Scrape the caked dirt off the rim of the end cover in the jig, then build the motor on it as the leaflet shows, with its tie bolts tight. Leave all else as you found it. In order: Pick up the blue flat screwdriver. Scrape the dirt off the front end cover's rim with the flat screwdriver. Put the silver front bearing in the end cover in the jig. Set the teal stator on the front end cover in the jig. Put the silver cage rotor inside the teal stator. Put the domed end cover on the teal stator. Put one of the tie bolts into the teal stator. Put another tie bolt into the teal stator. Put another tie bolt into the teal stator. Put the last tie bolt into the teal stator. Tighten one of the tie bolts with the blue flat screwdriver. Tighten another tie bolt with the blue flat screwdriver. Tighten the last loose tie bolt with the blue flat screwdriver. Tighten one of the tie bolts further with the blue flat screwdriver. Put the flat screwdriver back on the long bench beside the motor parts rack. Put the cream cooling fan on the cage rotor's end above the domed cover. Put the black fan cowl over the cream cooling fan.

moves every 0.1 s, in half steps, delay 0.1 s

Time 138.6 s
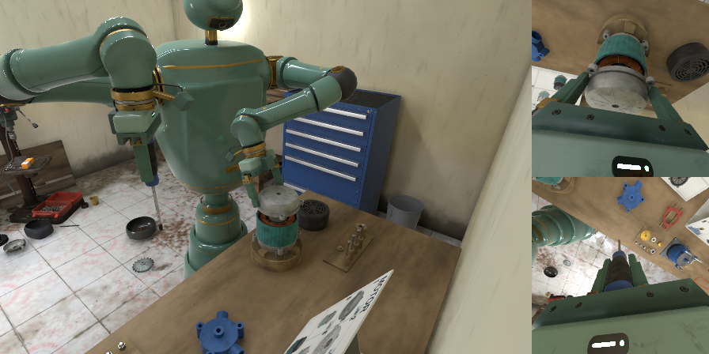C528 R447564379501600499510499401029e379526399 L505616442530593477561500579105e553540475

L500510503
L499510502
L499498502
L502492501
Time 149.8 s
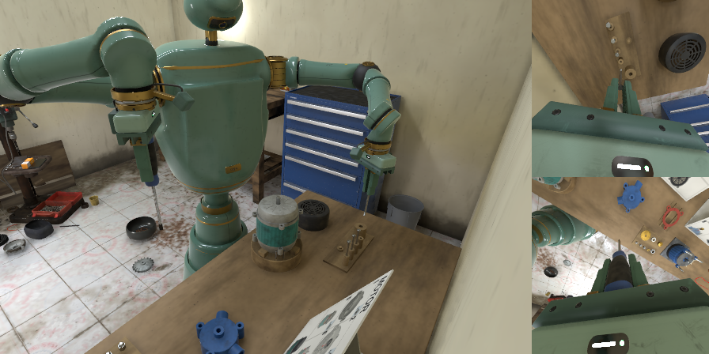C528 R447564379501600499510499401029e379526399 L577608445500600499463501593010e583540517

L470400498
L447418494503504500500
L427440492503510500500
L409468489502512501500
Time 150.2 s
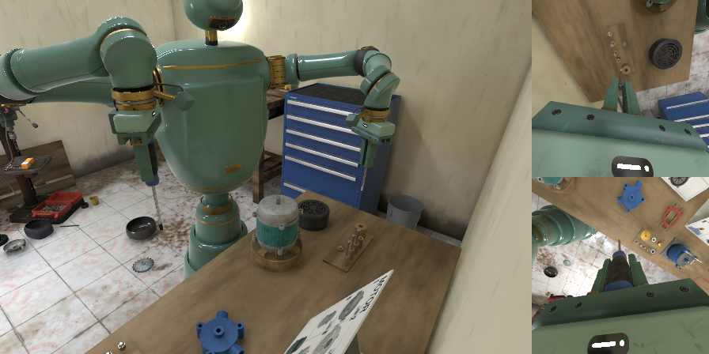C528 R447564379501600499510499401029e379526399 L567586444500600500465500594010e581527515

L399490489500510503500
L397498489502508501500
L393498487500510500500
L393498487499510502500
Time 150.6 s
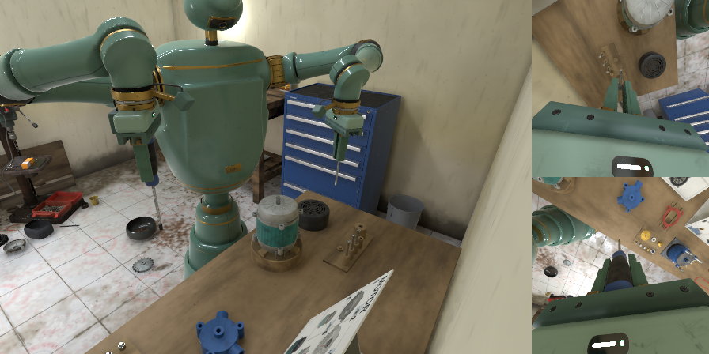C528 R447564379501600499510499401029e379526399 L545583442500600501472499596010e576523505

L395498488499508502500
L397500489500510500500
L398500490500510500500
L397500489499508502500
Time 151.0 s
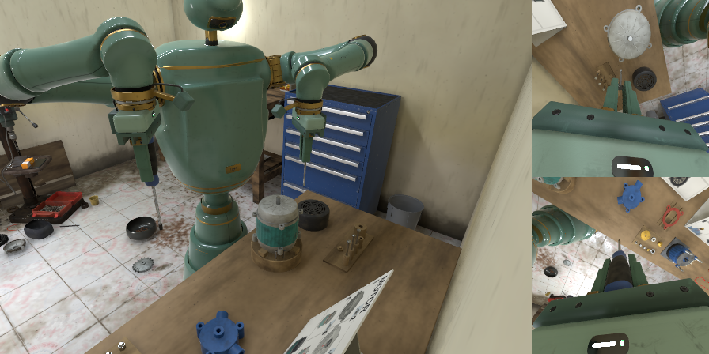C528 R447564379501600499510499401029e379526399 L522583439500600501479500598010e566520492

L399500489499508502500
L414506489499510502500
L430516491500510503500
L450526494
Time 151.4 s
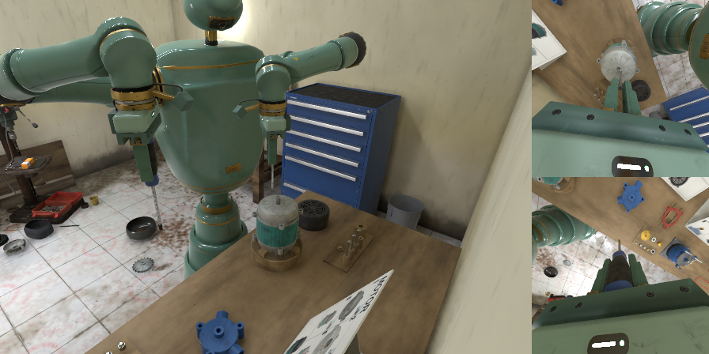C528 R447564379501600499510499401029e379526399 L502585437500600500486500599010e555519481

L465534497
L476542500
L486546499
L493548500
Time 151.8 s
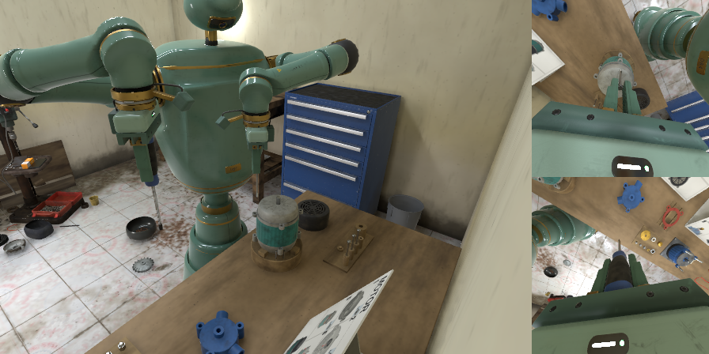C528 R447564379501600499510499401029e379526399 L494593436499600501487499599010e552525477

L497542500
L499524502
hold
hold
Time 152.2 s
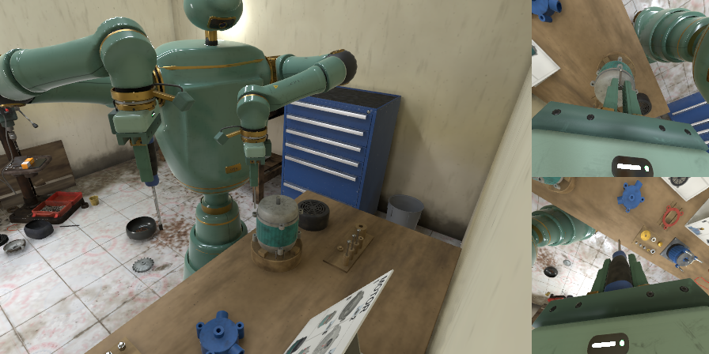C528 R447564379501600499510499401029e379526399 L494600436499600501487499599010e552529476

hold
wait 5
L500500500
L498504496
L498506496
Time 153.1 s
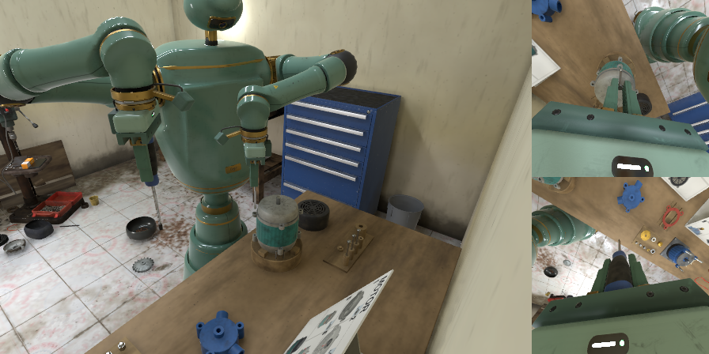C528 R447564379501600499510499401029e379526399 L494601435499600501487499599010e551529475

L500506497
L500508500
L499510502
L499510502
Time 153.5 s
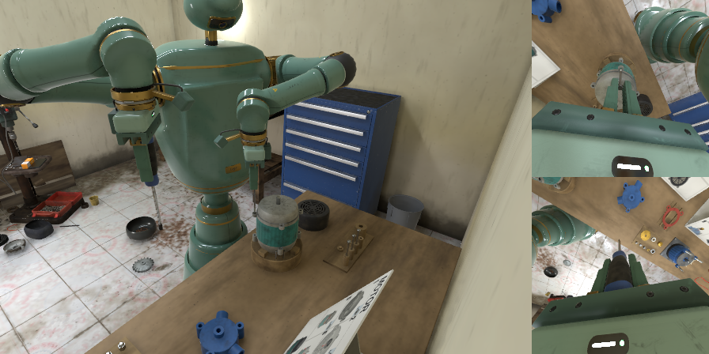C528 R447564379501600499510499401029e379526399 L494603435499600501487499599010e551531475

L500508500
L500506500
L499504502
hold
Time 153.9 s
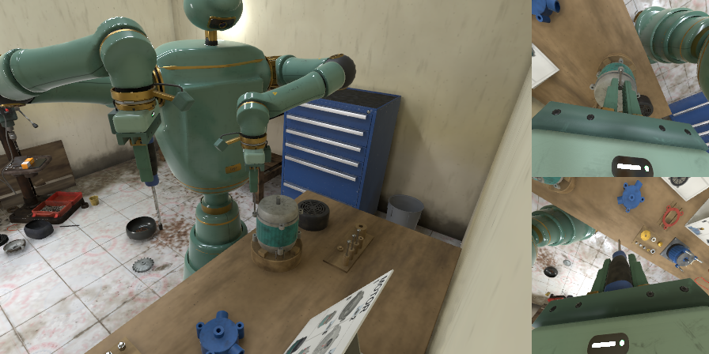C528 R447564379501600499510499401029e379526399 L494604435499600501487499599010e551532475

hold
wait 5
L500518503497500500500
L501540506494500501500
L502552504
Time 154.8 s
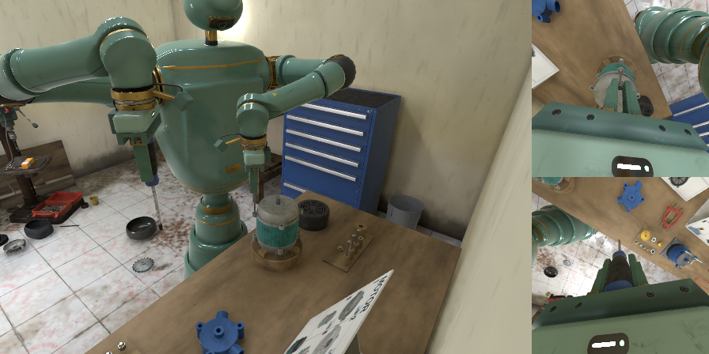C528 R447564379501600499510499401029e379526399 L493607435499600499487501599010e552535475

L502554501
L500550500
L499544502
L500526503
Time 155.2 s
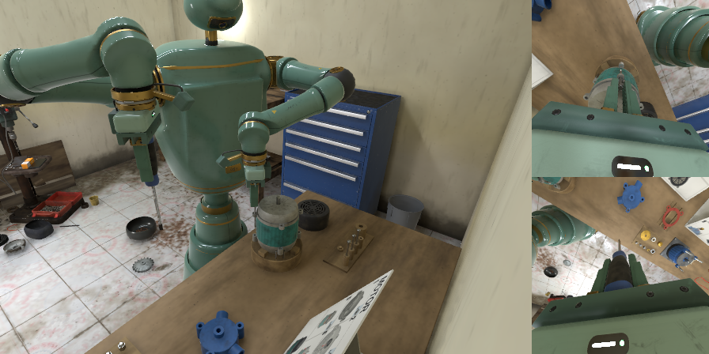C528 R447564379501600499510499401029e379526399 L494619435499600499487501599010e551543474

hold
hold
hold
hold
L500502500
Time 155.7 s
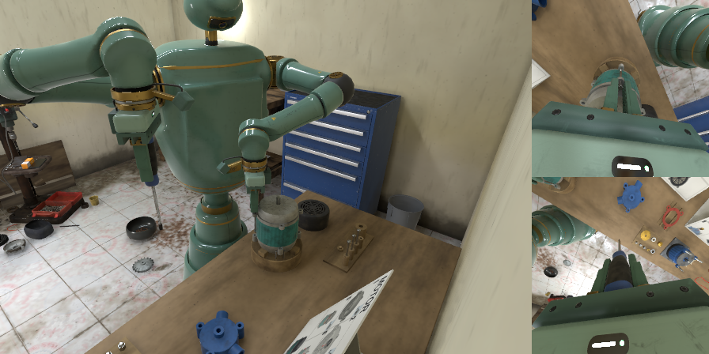C528 R447564379501600499510499401029e379526399 L494621436499600498487502599010e551543474

L499506502
L499508502499502502500
L500506500
L500506500500500500500
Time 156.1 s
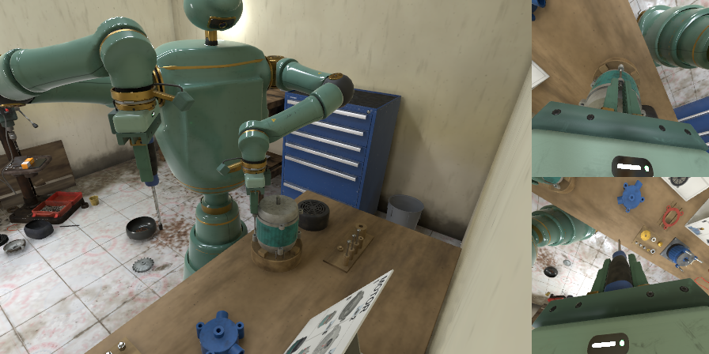C528 R447564379501600499510499401029e379526399 L494622435498600498488502599010e552545474

L499506502
hold
hold
hold
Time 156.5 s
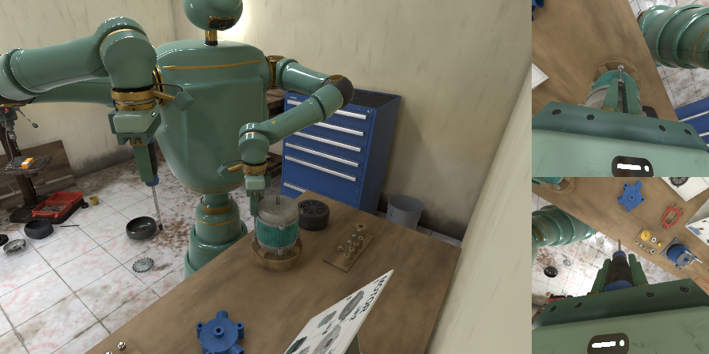C528 R447564379501600499510499401029e379526399 L494623436498600498488502599010e551545474

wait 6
L500500500500500500514
L500500500500500500512
hold
hold
hold
hold
